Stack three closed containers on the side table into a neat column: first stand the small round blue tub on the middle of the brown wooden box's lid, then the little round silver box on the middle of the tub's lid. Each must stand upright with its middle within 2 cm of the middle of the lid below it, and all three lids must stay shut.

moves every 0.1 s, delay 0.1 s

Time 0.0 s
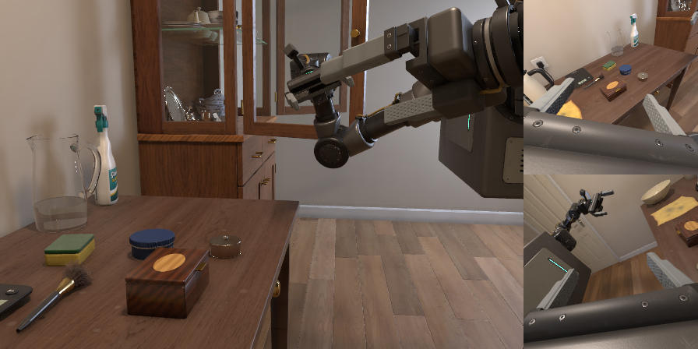C511 R532507504509519402408539499110e552546590 L526504382428529563569540561110e640494328

hold
L491503503500499498500
L478508507499497495500
L463514512498495492500
L454518516498493491500
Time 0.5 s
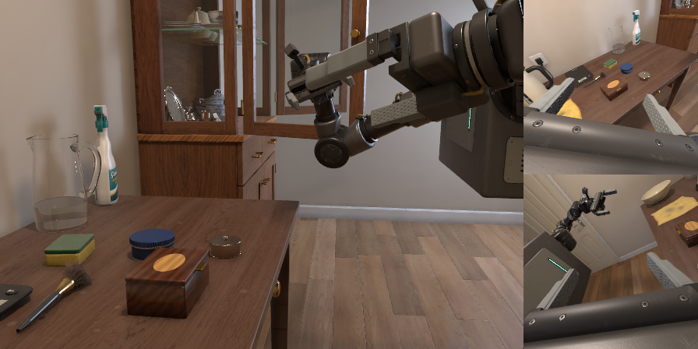C511 R532507504509519402408539499110e552546590 L520506383428532561569537562110e635493326

L451520519498493490500
L452520521498492489500
L453521524498492489500
L455521527498492489500
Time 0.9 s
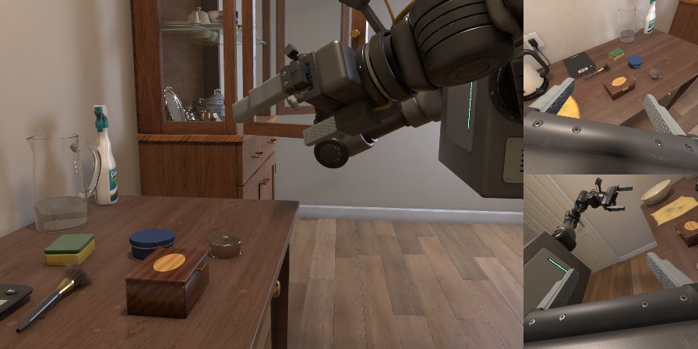C511 R532507503509519402408539499110e552546590 L499515392428546552567528568110e599491319

L457522531498492489500
L460522533498492489500
Re500500500 L463524536497492489500e410523529
L466524538497492490500
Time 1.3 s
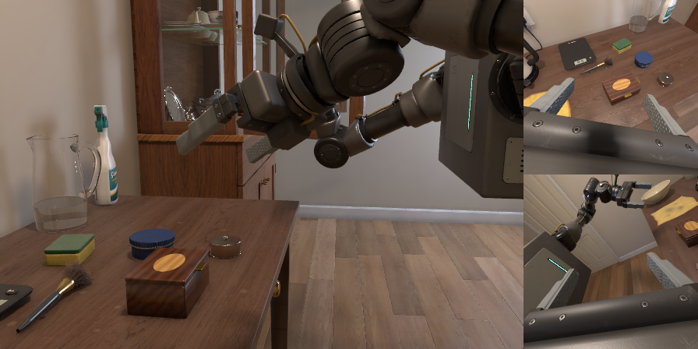C511 R532507503509519402408539499110e552546590 L483524405431557544564519574110e563501326

L469523541497492490500
L472524543497492489500e430499547
Re500500500 L475524545497492489500e440486548
Re500500500 L478524546497492489500e448477549
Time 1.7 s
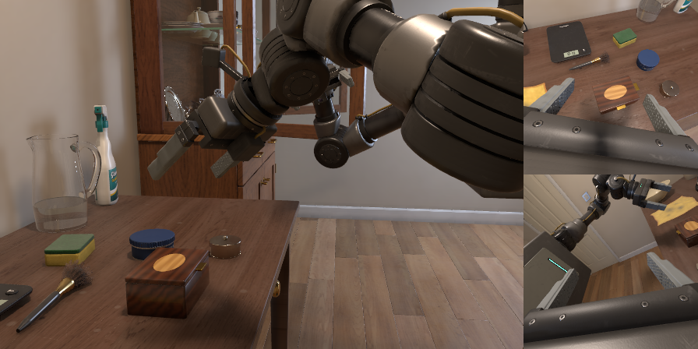C511 R532507503509519402408539499110e552546590 L471534422436569535558513580110e535502343

L481524547498492489500e453473552
L481524547498492489500e459471553
L481524547498493489500e463473557
L482523547498493489500e468475559
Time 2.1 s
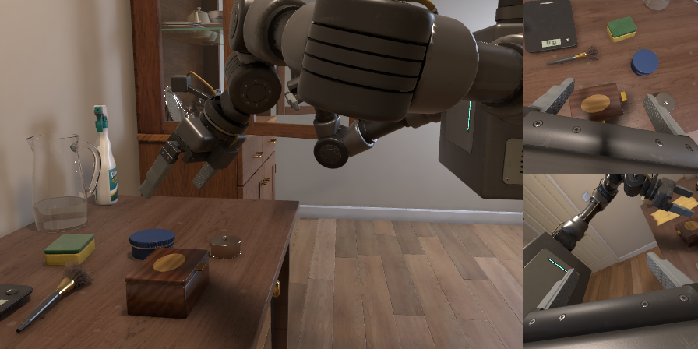C511 R532507504509519402408539499110e552546590 L464542438443577528552508585110e522494358

L483524547498493489500e471483563
L482523547498492489500e474492566
L483522545498493490500
L484521542498493491500
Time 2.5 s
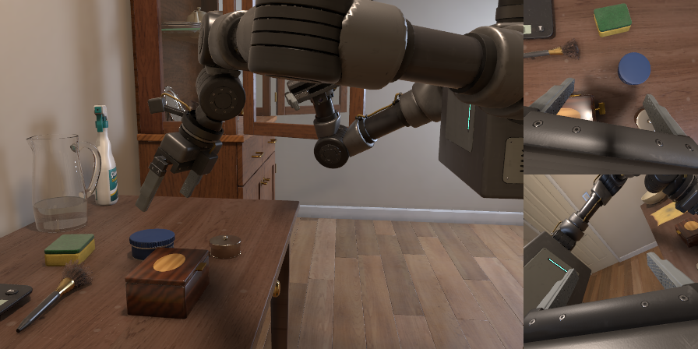C511 R532507504509519402408539499110e552546590 L456553459455587520543502590110e508487389

L486519537498494492500
L489515531499495493500
L493510521499497495500
hold
